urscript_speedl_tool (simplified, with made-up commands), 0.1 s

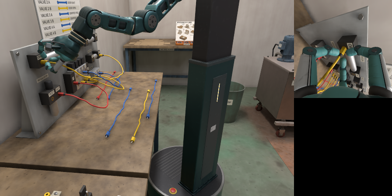R -385 186 756, -86 45 22, -15 -65 74, 20, tips 0 -19 136, 16 9 136, -16 9 136. Base. Camera 1290, -1 42 91, 100 2 0

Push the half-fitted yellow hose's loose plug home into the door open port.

speedl(in_tool([-0.010, -0.009, -0.026, 0.00, 0.00, 0.00]), a=5)
rq_move(201)
set_thumb([0.000, 0.000, 0.000])
set_index([0.000, 0.000, 0.000])
set_middle([0.000, 0.000, 0.000])
set_base([0.000, 0.000, 0.00])
